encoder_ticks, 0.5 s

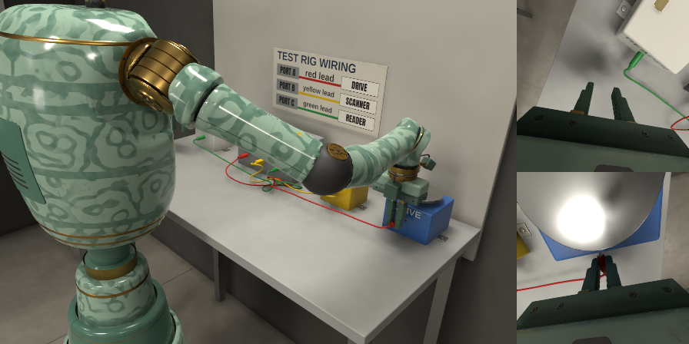R joints 46 52 -37 70 96 -109 39, 492 -479 52, 0 0 -100, 1 -100 0, 12. L joints 104 58 -124 104 -113 75 -135, 439 329 94, 0 0 -100, 34 -94 -1, 34. Torso joints 386. Base. Camera -356 -888 584, 63 65 -42, 72 -69 1
2568,2643,1623,2848,3137,810,2497,12,3233,2703,640,3236,764,2906,507,34,386,0,0,2048

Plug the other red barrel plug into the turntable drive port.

2575,2638,1625,2827,3131,813,2479,0,3232,2703,640,3235,765,2906,506,34,386,0,0,2048
